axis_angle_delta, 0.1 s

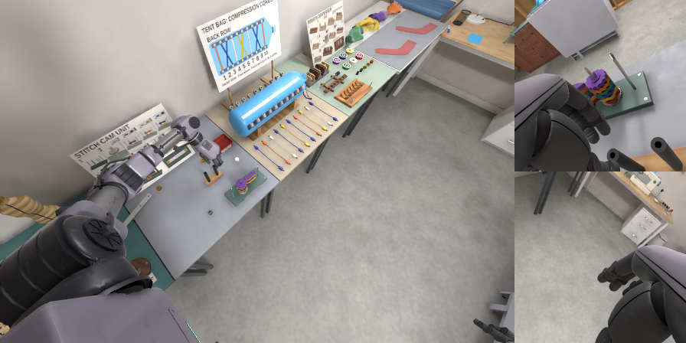R 455 -425 329, 0 0 -100, 100 0 0, 96, tips 15 -12 123, 26 105 124, 5 106 125, -16 106 122, -40 102 103. L 381 522 126, -1 0 -100, -33 94 0, 28, tips 15 -25 125, 22 -69 126, 5 -68 126, -11 -40 66, -27 -38 59. Base. Head 45 62. Camera 205 45 916, 33 33 -88, 71 -71 0

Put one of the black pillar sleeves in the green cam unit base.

right position: 0.0 0.0 0.0
left position: 0.1 -0.1 -0.5; gripper: 2.9; thumb: 0.0 0.0 0.0; index: 0.0 0.0 0.0; middle: 0.0 0.0 0.0; ring: 0.0 0.0 0.0; little: 0.0 0.0 0.0
base: 0.0 0.0 0.0
head: 0.1 -0.2
